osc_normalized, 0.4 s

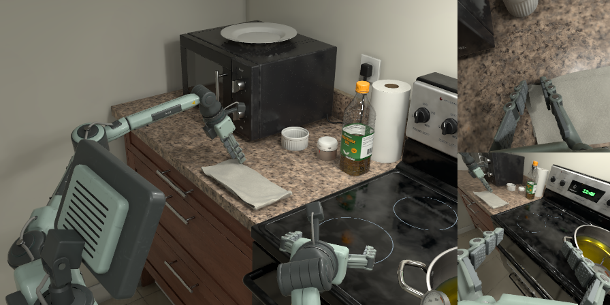R 511 -194 193, 74 52 -42, 57 -82 0, 116. L 747 469 20, 45 0 -89, 0 -100 0, 30. Camera -81 -768 804, 48 74 -46, 84 -55 -2

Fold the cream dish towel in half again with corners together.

[0.000, 0.001, 0.000, 0.000, 0.000, 0.000, -1.00, -0.007, 0.001, 0.008, 0.000, 0.000, 0.000, 1.00]
